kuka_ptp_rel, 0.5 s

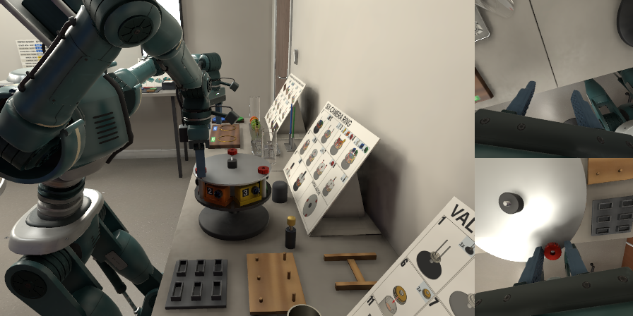R joints 134 15 -122 118 -56 59 74, 338 -39 183, 0 0 -100, 11 -99 0, 36. L joints 134 76 -125 124 -77 92 14, 349 330 197, 0 0 -100, -51 -86 0, 62. Torso joints 411. Base. Camera 424 -774 505, 1 93 -37, 100 -2 -2

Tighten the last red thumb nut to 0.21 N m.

R: PTP_REL {A1 -7.86, A2 4.38, A3 8.10, A4 0.30, A5 -7.06, A6 7.70, A7 -54.87}
L: PTP_REL {A1 0.08, A2 0.00, A3 0.05, A4 0.01, A5 0.08, A6 0.09, A7 0.02}
